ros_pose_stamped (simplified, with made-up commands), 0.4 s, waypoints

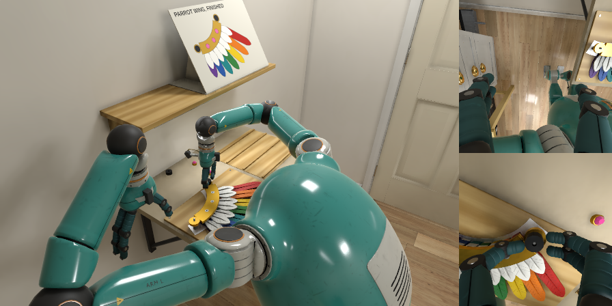R 455 -124 46, 1 2 -100, 45 -89 -2, 30, tips 0 -24 129, 12 23 131, -12 23 130. L 299 289 235, 0 0 -100, 0 -100 0, 126, tips 0 75 145, 12 -74 147, -12 -74 147. Base. Camera -172 605 774, 50 -69 -53, -82 -58 -2
right_pose: {position: {x: 0.4546, y: -0.1244, z: 0.0464}, orientation: {x: -0.973, y: -0.232, z: -0.006, w: 0.010}}
right_gripper: {position: 0.0300}
right_thumb: {thumb_x: 0.0000, thumb_y: -0.0241, thumb_z: 0.1292}
right_index: {index_x: 0.0115, index_y: 0.0227, index_z: 0.1309}
right_middle: {middle_x: -0.0115, middle_y: 0.0233, middle_z: 0.1303}
left_pose: {position: {x: 0.2995, y: 0.2885, z: 0.2352}, orientation: {x: 1.000, y: 0.001, z: 0.001, w: 0.001}}
left_gripper: {position: 0.1261}
left_thumb: {thumb_x: 0.0000, thumb_y: 0.0751, thumb_z: 0.1454}
left_index: {index_x: 0.0115, index_y: -0.0741, index_z: 0.1465}
left_middle: {middle_x: -0.0115, middle_y: -0.0741, middle_z: 0.1465}
base: {forward: 0.0000, left: 0.0000, turn_left: 0.000}

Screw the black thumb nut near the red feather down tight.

right_pose: {position: {x: 0.4545, y: -0.1241, z: 0.0465}, orientation: {x: -0.773, y: -0.634, z: -0.010, w: 0.006}}
right_thumb: {thumb_x: 0.0000, thumb_y: -0.0231, thumb_z: 0.1295}
right_index: {index_x: 0.0115, index_y: 0.0224, index_z: 0.1308}
right_middle: {middle_x: -0.0115, middle_y: 0.0229, middle_z: 0.1311}
base: {forward: 0.0001, left: 0.0000, turn_left: 0.000}
